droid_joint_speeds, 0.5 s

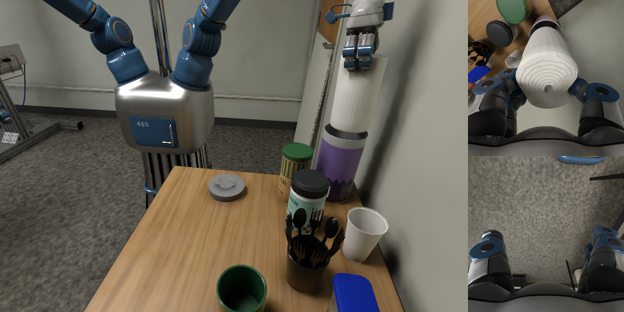R joints 10 33 -1 89 -24 56 -87, 514 -298 246, 0 0 -100, 0 100 0, 115, tips 0 -72 116, 15 70 117, -15 70 117. L joints 36 22 -14 62 -10 71 -78, 371 640 389, 9 15 -98, -86 50 0, 47, tips 0 36 116, 15 -35 118, -14 -32 118. Torso joints 180. Camera 996 445 507, -83 -13 -54, -15 99 0

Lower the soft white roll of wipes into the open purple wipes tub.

[0.00, 0.00, 0.00, 0.00, 0.00, 0.00, 0.00, 0.00, 0.000, 0.000, 0.000, 0.000, 0.000, 0.000, 0.000, 0.000, 0.000, 0.03, 0.02, 0.00, 0.18, 0.01, -0.21, 0.01, 0.72, 0.000, 0.000, 0.000, 0.000, 0.000, 0.000, 0.000, 0.000, 0.000, 0.000]
